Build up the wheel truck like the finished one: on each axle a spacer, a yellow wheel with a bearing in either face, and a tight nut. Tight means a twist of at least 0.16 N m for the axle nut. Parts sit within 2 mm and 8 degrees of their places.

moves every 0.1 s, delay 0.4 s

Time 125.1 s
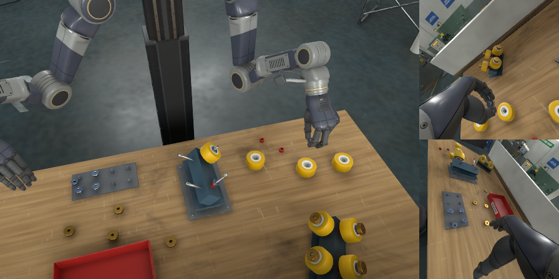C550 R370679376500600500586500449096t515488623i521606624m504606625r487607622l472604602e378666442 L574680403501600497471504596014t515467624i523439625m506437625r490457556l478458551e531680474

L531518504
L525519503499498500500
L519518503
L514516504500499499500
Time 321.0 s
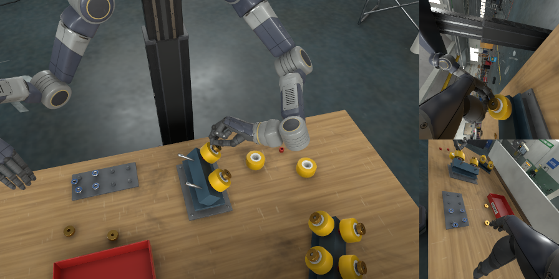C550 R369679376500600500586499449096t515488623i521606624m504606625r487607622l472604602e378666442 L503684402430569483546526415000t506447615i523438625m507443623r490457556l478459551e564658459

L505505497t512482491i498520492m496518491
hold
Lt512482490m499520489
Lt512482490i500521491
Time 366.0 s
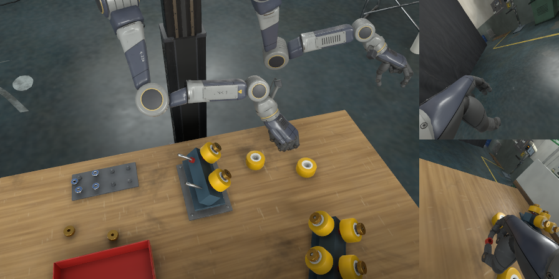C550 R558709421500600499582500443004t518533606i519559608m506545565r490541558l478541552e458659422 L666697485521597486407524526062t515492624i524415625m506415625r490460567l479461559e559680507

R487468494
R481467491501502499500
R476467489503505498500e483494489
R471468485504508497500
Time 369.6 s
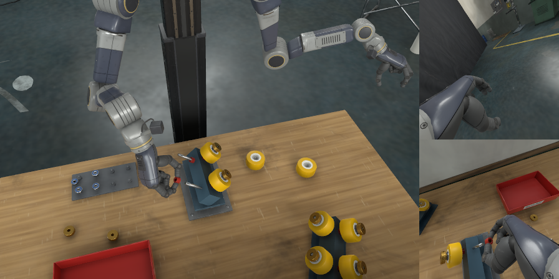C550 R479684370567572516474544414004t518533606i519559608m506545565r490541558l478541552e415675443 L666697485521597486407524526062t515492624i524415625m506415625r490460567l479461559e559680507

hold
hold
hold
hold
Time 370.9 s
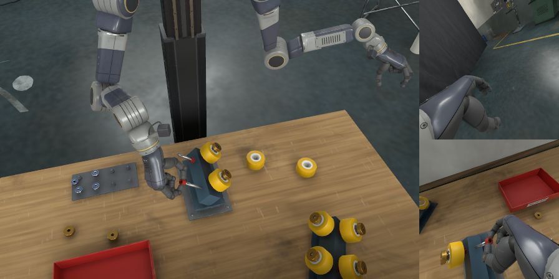C550 R482687371567572515473543414004t518533606i519559608m506545565r490541558l478541552e417676445 L666697485521597486407524526062t515492624i524415625m506415625r490460567l479461559e559680507

R501502502
R501502502
R501502502
R502503501
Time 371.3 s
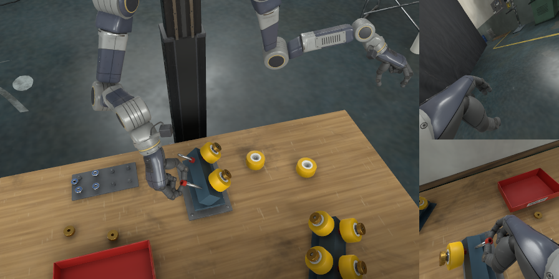C550 R482688371567573514472542414004t518533606i519559608m506545565r490541558l478541552e417677446 L666697485521597486407524526062t515492624i524415625m506415625r490460567l479461559e559680507

R502503501
R503504502
R504505502e499500500
R504504502
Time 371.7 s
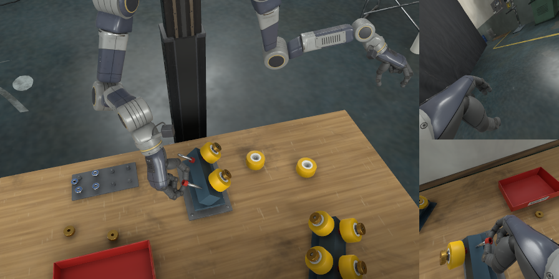C550 R483689371567573514472542414004t518533606i519559608m506545565r490541558l478541552e418677446 L666697485521597486407524526062t515492624i524415625m506415625r490460567l479461559e559680507

R503503502
hold
hold
hold
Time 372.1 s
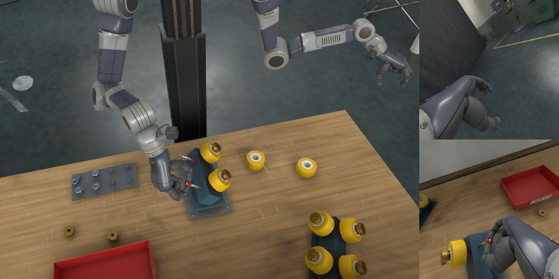C550 R485691372567573514472542414004t518533606i519559608m506545565r490541558l478541552e418677446 L666697485521597486407524526062t515492624i524415625m506415625r490460567l479461559e559680507

hold
hold
Rt500501500i500497499
Rt501500500i500499500
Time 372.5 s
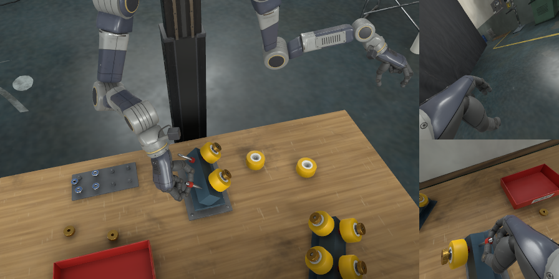C550 R486692372567573514472542414004t518533606i519559608m506545565r490541558l478541552e418677447 L666697485521597486407524526062t515492624i524415625m506415625r490460567l479461559e559680507

Rt500498500i500502500
Rt500497501i500503500
Rt499496500i500504499
Rt499493501i499508499m500499502r500500502l500500502
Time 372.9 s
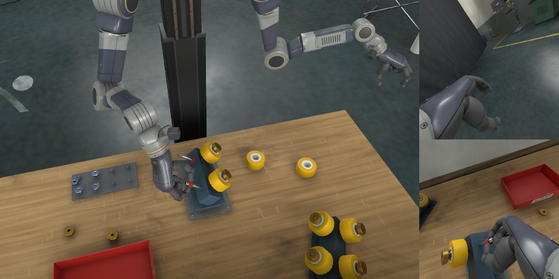C550 R486692372567573514472542414004t518532607i518559609m506545565r490541558l478541552e418677447 L666697485521597486407524526062t515492624i524415625m506415625r490460567l479461559e559680507

Rt499495500m500499505r500500503l500500503
Rt499497499m500499507r500500504l500500503
Rm500500506r500500504l501498503
Rm500500504l501498503
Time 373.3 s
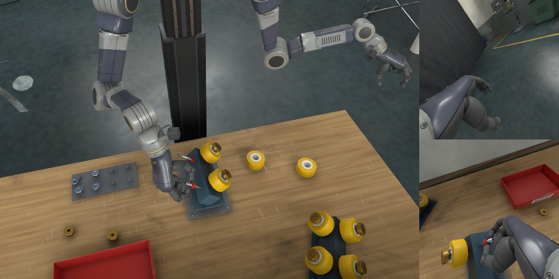C550 R486692372567573514472542414009t518529607i518563608m506545565r490541558l478541552e418677447 L666697485521597486407524526062t515492624i524415625m506415625r490460567l479461559e559680507

Rm500500503r500500502l501499503
Rr500500502l500500502
Rl500500502
hold
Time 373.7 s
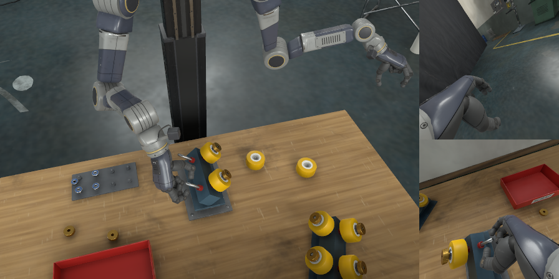C550 R486692372567573514472542414016t517525606i517569608m506543573r490541563l479539557e418677447 L666697485521597486407524526062t515492624i524415625m506415625r490460567l479461559e559680507

Rr500499501
R497498500
R493495499
R490491498
R488487499
R484486499500499500500
R481486499499498500500
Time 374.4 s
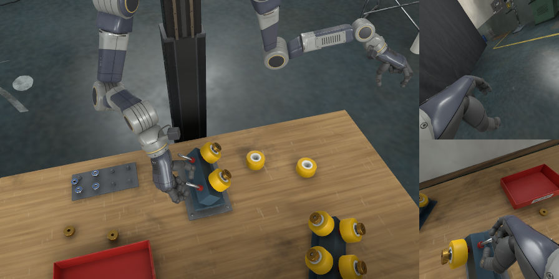C550 R485691372567573514472542414016t517525606i517569608m506543574r490540566l479539560e418677446 L666697485521597486407524526062t515492624i524415625m506415625r490460567l479461559e559680507

R478487499498496501500
R476490501496492502500
R475492501494488502500
R474494502493486502500e487497504
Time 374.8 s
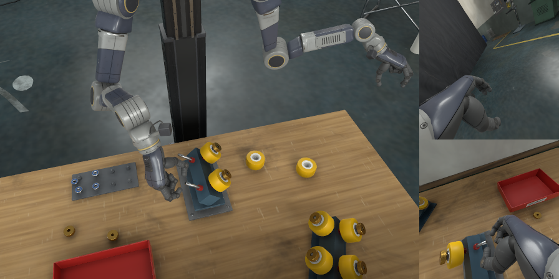C550 R480687371567573514472542414016t517525606i517569608m506543574r490540566l479539560e416676445 L666697485521597486407524526062t515492624i524415625m506415625r490460567l479461559e559680507

R473495503493485503500
R472496505493485503500
R472497506493485503500t500499500i499501500
R473499507492484503500
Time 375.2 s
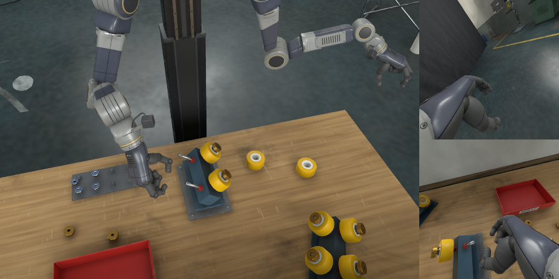C550 R469682371562576518484535408016t517525606i517569608m506543574r490540566l479539560e411676447 L666697485521597486407524526062t515492624i524415625m506415625r490460567l479461559e559680507

R474499507492484503500
R475499508493485503500
R475500507493485504500
R475501507492484504500
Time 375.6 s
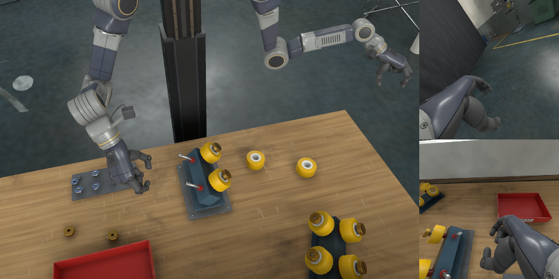C550 R458681373555581522502525403016t517525606i517569608m506543574r490540566l479539560e408675449 L666697485521597486407524526062t515492624i524415625m506415625r490460567l479461559e559680507

R475501507492484503500
R474501507493485503500
R474502507493485503500
R475503507492484503500e489495504
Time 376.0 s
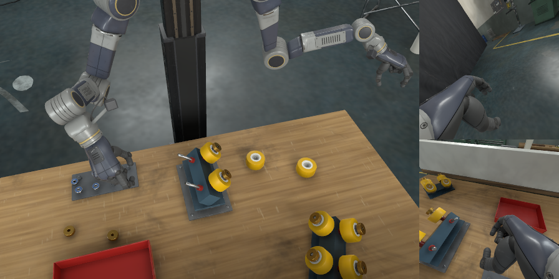C550 R445681376544587524527513405017t517524606i517570608m506543574r490540566l479539560e404675453 L666697485521597486407524526062t515492624i524415625m506415625r490460567l479461559e559680507

R476504508492484503500
R476504508493485503500
R477505508493485503500t500499500i500501500
R477506508492485504500
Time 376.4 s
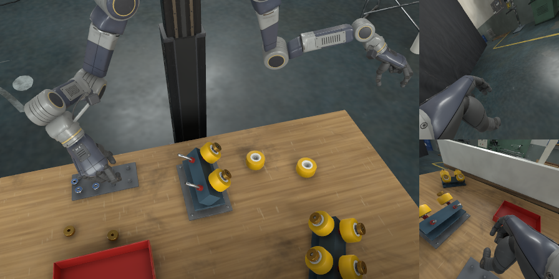C550 R433682379534591523549504413017t517524606i517570608m506543574r490540566l479539560e400673455 L666697485521597486407524526062t515492624i524415625m506415625r490460567l479461559e559680507

R476506508492484504500
R475506508493484503500
R475507508493485503500
R476508508492485503500
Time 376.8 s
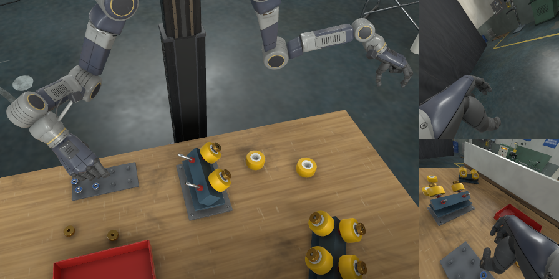C550 R423684382524595519568497427018t517523606i517570608m506543574r490540566l479539560e396672457 L666697485521597486407524526062t515492624i524415625m506415625r490460567l479461559e559680507

R476510508492484503500
R476512508493484504500
R478514507493485504500e491494504
R480516506493486503500
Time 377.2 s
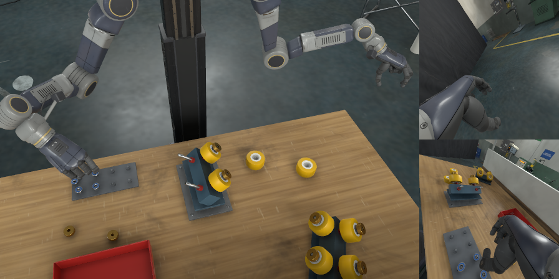C550 R411688384516598512583493445019t517523606i517571608m506543574r490540566l479539560e393670458 L666697485521597486407524526062t515492624i524415625m506415625r490460567l479461559e559680507

R482518505494488502500
R484519504495490502500
R487520503497494502500
R491521503
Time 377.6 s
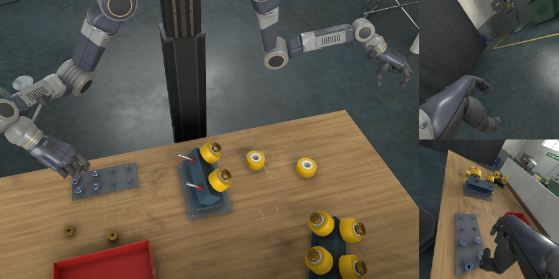C550 R401694387509600504594493467019t517523606i517571608m506543574r490540566l479539560e390668459 L666697485521597486407524526062t515492624i524415625m506415625r490460567l479461559e559680507

R495520503
R498517502499500500500
R500514501
R501512501
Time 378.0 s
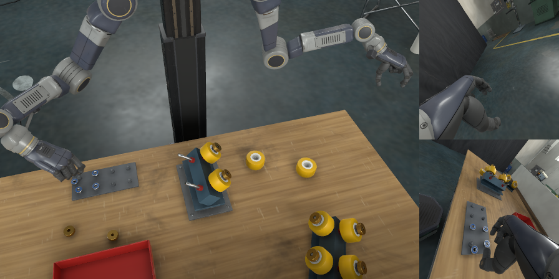C550 R395701388506600499598494479019t517523606i517571608m506543574r490540566l479539560e389667460 L666697485521597486407524526062t515492624i524415625m506415625r490460567l479461559e559680507

R501510500
R500508501
R499507501
R499506501
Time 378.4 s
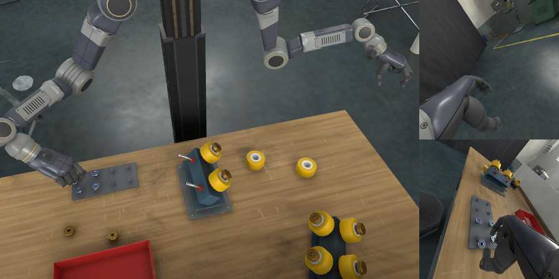C550 R394710389506600498598493480019t517523606i517571608m506543574r490540566l479539560e391669461 L666697485521597486407524526062t515492624i524415625m506415625r490460567l479461559e559680507

R500504501
hold
hold
R500500501
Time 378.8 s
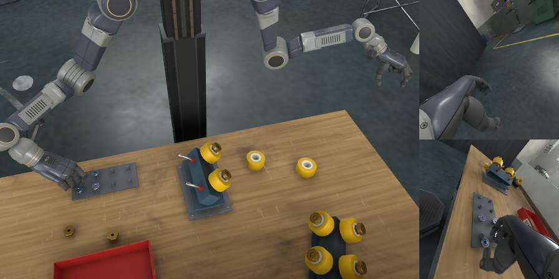C550 R394714388506600498598493480019t517523606i517571608m506543574r490540566l479539560e392669461 L666697485521597486407524526062t515492624i524415625m506415625r490460567l479461559e559680507

hold
hold
hold
hold
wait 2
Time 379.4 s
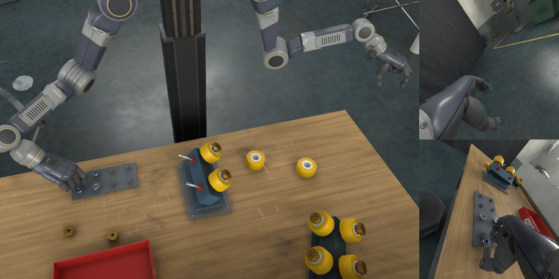C550 R394715389506600498598493480019t517523606i517571608m506543574r490540566l479539560e392670461 L666697485521597486407524526062t515492624i524415625m506415625r490460567l479461559e559680507

R501499501
hold
R500500501
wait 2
R500500501
R500502501
R500502502
R500502503
R499502503
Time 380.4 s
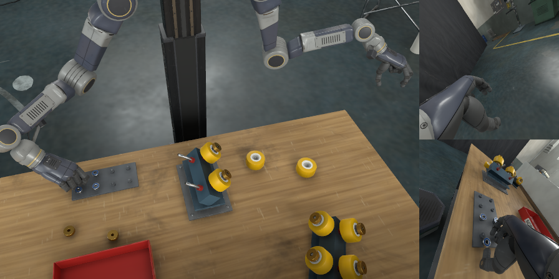C550 R394715389506600498598493480019t517523606i517571608m506543574r490540566l479539560e392670461 L666697485521597486407524526062t515492624i524415625m506415625r490460567l479461559e559680507

R499502502
hold
R500501501
hold
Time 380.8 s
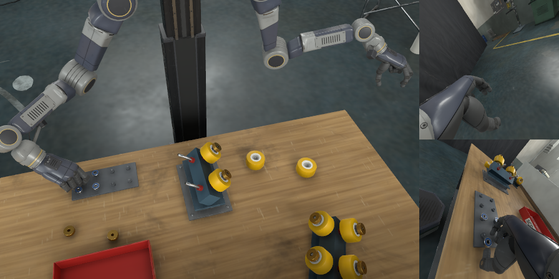C550 R394716389506600498598493480019t517523606i517571608m506543574r490540566l479539560e393670461 L666697485521597486407524526062t515492624i524415625m506415625r490460567l479461559e559680507

hold
hold
hold
hold
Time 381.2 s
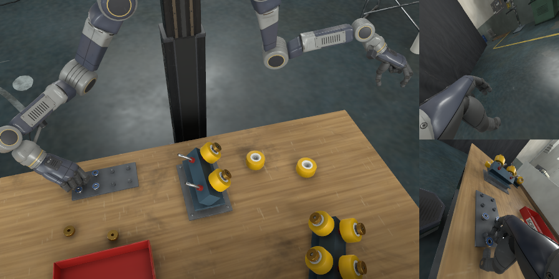C550 R394717389506600498598493480019t517523606i517571608m506543574r490540566l479539560e393670461 L666697485521597486407524526062t515492624i524415625m506415625r490460567l479461559e559680507

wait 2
Rt501505500i501495500
hold
Ri500495500
Rt500502500i500495500
Ri501495500
Rt500502500i501495500
Ri500497500
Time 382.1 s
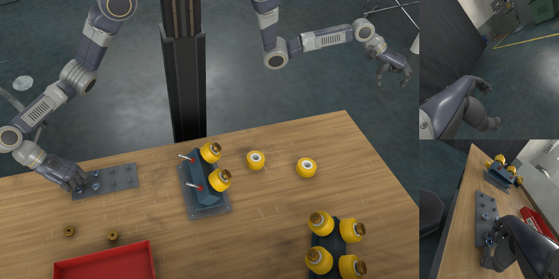C550 R394717389506600498598493480012t518527606i518566608m506543574r490540566l479539560e393670461 L666697485521597486407524526062t515492624i524415625m506415625r490460567l479461559e559680507

Rt500501499i500499499m500500499l500500499
Rt500502499i500497498m500500497r500500497l500500497
Rl501500497
Rt500504499i501495498m500500497r500500497
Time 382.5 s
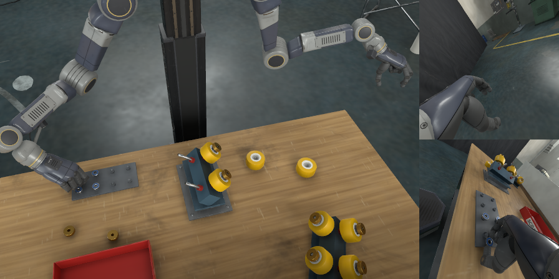C550 R394717389506600498598493480009t518528606i518562608m506543574r490540566l479539560e393670461 L666697485521597486407524526062t515492624i524415625m506415625r490460567l479461559e559680507

Rm500500497r500500497l501501498
Rm500500497l500500498
Rm500500497r500500497l500500498
Rm500500497r500501497l500500498
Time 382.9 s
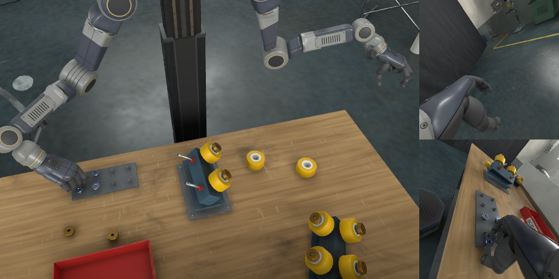C550 R394717389506600498598493480008t518529606i518562608m507543571r490540563l479539557e393670461 L666697485521597486407524526062t515492624i524415625m506415625r490460567l479461559e559680507

hold
Rt500502499m500500497l500501498
R500499501
R500497501m500501498r500501499l500501499
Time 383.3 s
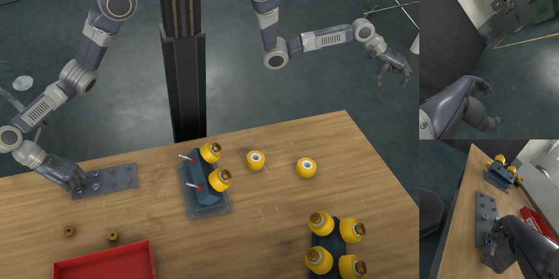C550 R394717389506600498598493480007t518530606i518562608m507544567r490540560l479540554e393670461 L666697485521597486407524526062t515492624i524415625m506415625r490460567l479461559e559680507

R499495501
R499493501
R500492500e495497501
R500493500
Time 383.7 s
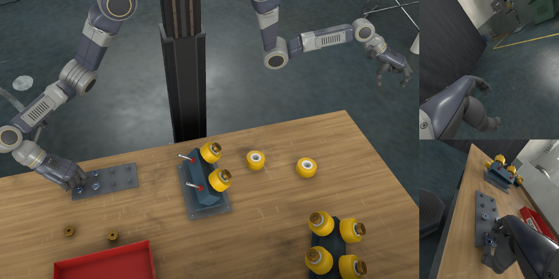C550 R394716389506600498598493480007t518530607i518562608m507544565r490541558l478541553e393670461 L666697485521597486407524526062t515492624i524415625m506415625r490460567l479461559e559680507

R500496501
hold
hold
hold
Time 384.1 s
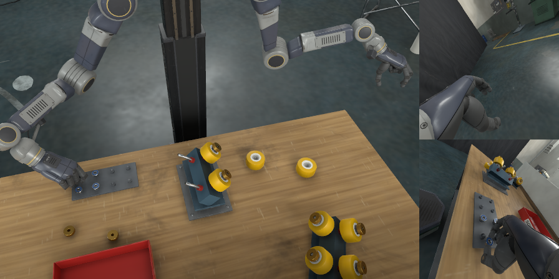C550 R394713389506600498598494480008t518530607i518562608m507544564r490542558l478541552e391669462 L666697485521597486407524526062t515492624i524415625m506415625r490460567l479461559e559680507

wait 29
R500495501
R500490501
R502488501
R504487501
R506486500501501500500
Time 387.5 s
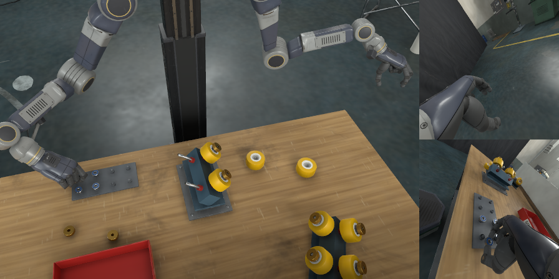C550 R394713389506600498598493480008t518530607i518562608m507544564r490542558l478541552e391669462 L666697485521597486407524526062t515492624i524415625m506415625r490460567l479461559e559680507

R508485500502503499500
R509485500503505498500
R510487500503507498500
R511488501503508498500
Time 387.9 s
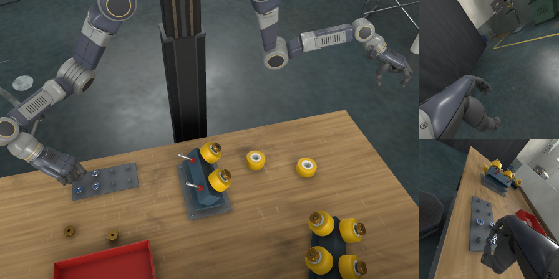C550 R396708389506600498598494479008t518530607i518562608m507544564r490542558l478541552e391669462 L666697485521597486407524526062t515492624i524415625m506415625r490460567l479461559e559680507

R512489501504509497500
R513488501504509497500
R514487501504510497500
R516488501505511497500
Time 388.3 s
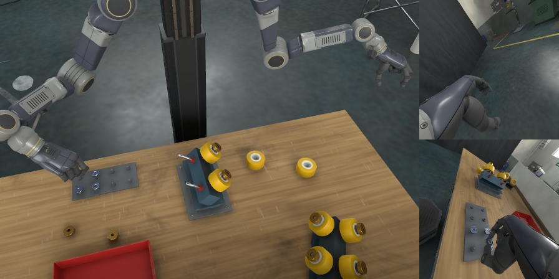C550 R400702389508600502595493471008t518530607i518562608m507544564r490542558l478541552e392670462 L666697485521597486407524526062t515492624i524415625m506415625r490460567l479461559e559680507

R517489501506511497500
R518489502506512496500
R519488502506513496500
R519489501506514496500
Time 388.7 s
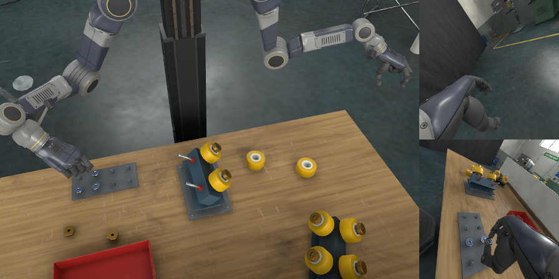C550 R406696389513599507589491456007t518531606i518562608m507544564r490542558l478541552e396672463 L666697485521597486407524526062t515492624i524415625m506415625r490460567l479461559e559680507

R520490501506514496500e509505504
R521490501506513496500
R521490501506513496500
R522491501506514496500
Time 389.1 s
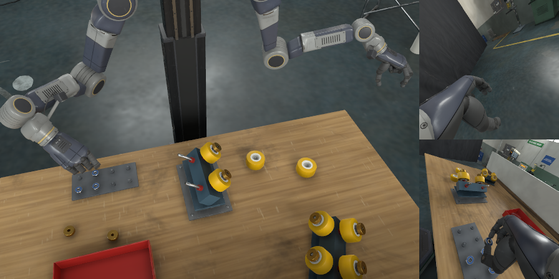C550 R415691390521597513579491439007t518531606i518562608m507544564r490542558l478541552e400675464 L666697485521597486407524526062t515492624i524415625m506415625r490460567l479461559e559680507

R522492501506514496500
R521493501506514496500
R520495501506514496500
R521495501506513496500
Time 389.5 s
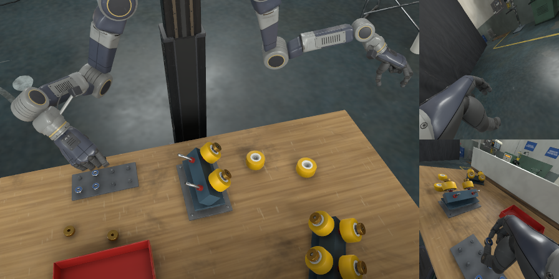C550 R425687390529594517564494423007t518531606i518562608m507544564r490542558l478541552e405678465 L666697485521597486407524526062t515492624i524415625m506415625r490460567l479461559e559680507

R521494502507513496500
R521494503507514496500
R522494504506514496500
R522495503506514496500
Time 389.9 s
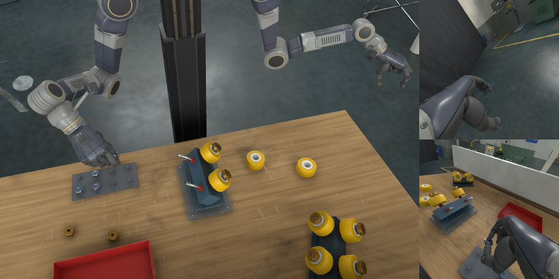C550 R435684390539590518545499411007t518531606i518562608m507544564r490542558l478541552e412680467 L666697485521597486407524526062t515492624i524415625m506415625r490460567l479461559e559680507

R521495502506513496500
R521497501506513496500
R521499502506513497500
R519500503505512497500
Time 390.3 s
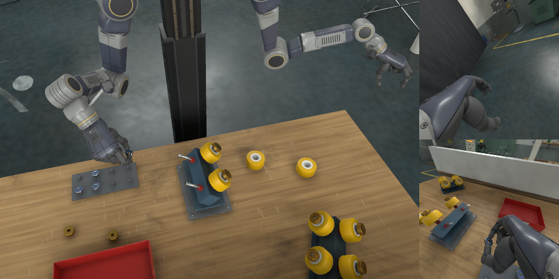C550 R445681391548586518525506403007t518531606i518562608m507544564r490542558l478541552e419682469 L666697485521597486407524526062t515492624i524415625m506415625r490460567l479461559e559680507

R517501504505511497500
R516501504505510497500
R515501503504510497500
R514501503504509497500
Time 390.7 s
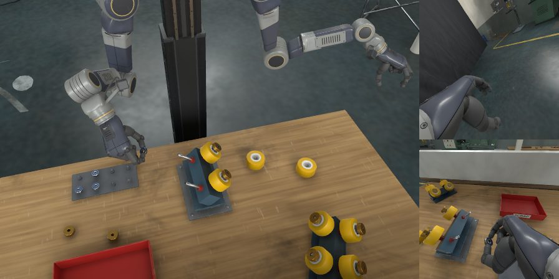C550 R455680392556582515506514401007t518531606i518562608m507544564r490542558l478541552e425683471 L666697485521597486407524526062t515492624i524415625m506415625r490460567l479461559e559680507

R513502503504508497500
R512502502503508498500
R511502502503507498500
R509503502503506498500
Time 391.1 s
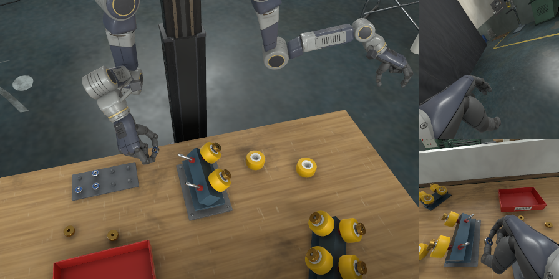C550 R463681393562578512491521403007t518531606i518562608m507544564r490542558l478541552e430684474 L666697485521597486407524526062t515492624i524415625m506415625r490460567l479461559e559680507

R508504502502505499500
R508505503501503499500
R508506503
R507507502501501500500
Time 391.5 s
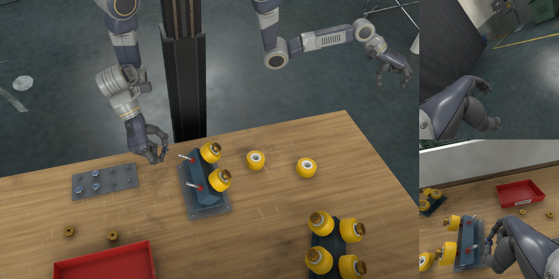C550 R468682393565575509482526405007t518531606i518562608m507544564r490542558l478541552e432684476 L666697485521597486407524526062t515492624i524415625m506415625r490460567l479461559e559680507

R506507501
R504506502
R503505502
R501503502
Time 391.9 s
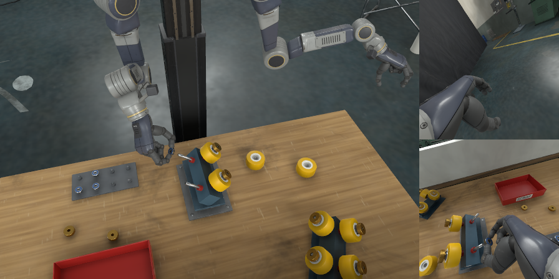C550 R473684394567574507478529407007t518531606i518562608m507544564r490542558l478541552e436683479 L666697485521597486407524526062t515492624i524415625m506415625r490460567l479461559e559680507

hold
hold
hold
hold
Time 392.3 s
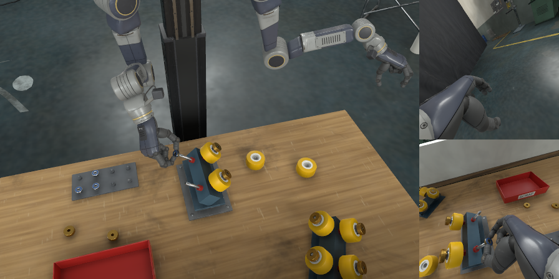C550 R475687395567574507477530407007t518531606i518562608m507544564r490542558l478541552e438683482 L666697485521597486407524526062t515492624i524415625m506415625r490460567l479461559e559680507

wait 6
R498499501499500500500
R499500501498501500500e510499505
R500500500498502500500
R501499500497503501500
R501500502496503501500
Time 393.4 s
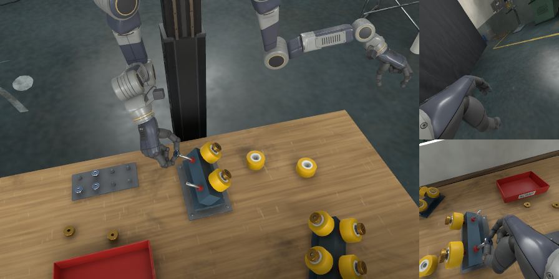C550 R475687395567574507477529407007t518531606i518562608m507544564r490542558l478541552e439683482 L666697485521597486407524526062t515492624i524415625m506415625r490460567l479461559e559680507

R501501503496503501500
R500501503496504501500
R500501502496504501500
R500501502496503501500
